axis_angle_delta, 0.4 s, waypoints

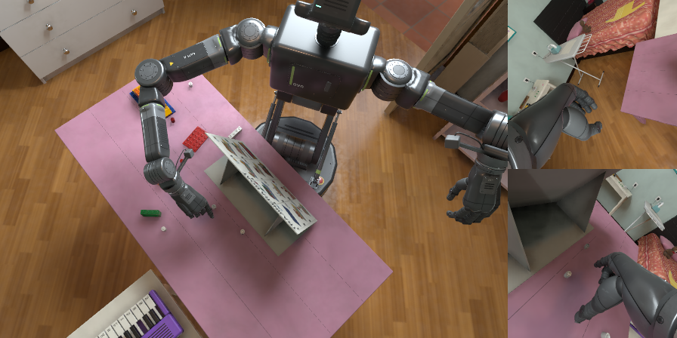R 535 -235 88, 0 0 -100, 31 95 0, 71, tips 15 -12 123, 15 104 124, 6 43 74, -10 40 66, -22 39 59. L 391 429 408, 0 0 -100, -97 -25 0, 26, tips 15 -26 124, 21 -67 126, 4 -67 125, -12 -68 122, -28 -70 109. Base. Camera 776 15 1223, -35 -10 -93, -33 94 3

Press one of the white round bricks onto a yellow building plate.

right position: -0.4 2.4 -1.0; rotation: 0.04 0.01 1.00 10.7; gripper: 7.1; thumb: 0.0 0.0 0.0; index: 0.0 0.2 0.0; middle: 0.0 0.0 0.0; ring: 0.0 0.0 0.0; little: 0.0 0.0 0.0
left position: 0.0 0.0 0.0; rotation: 0.14 -0.99 -0.01 0.1; thumb: 0.0 0.0 0.0; index: 0.0 0.0 0.0; middle: 0.0 0.0 0.0; ring: 0.0 -0.1 0.0; little: 0.0 0.0 0.0
base: 0.0 0.0 0.0
